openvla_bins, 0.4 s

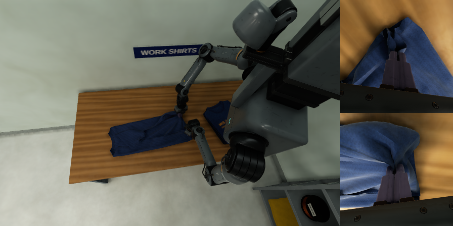R 82 19 1327, -4 59 81, 91 -31 28, 4. L 143 157 1288, -10 38 92, -55 75 -36, 2. Base. Camera 1271, 8 -44 -89

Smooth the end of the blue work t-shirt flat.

141 116 126 119 120 113 0 134 117 135 136 106 75 0 128 128 128
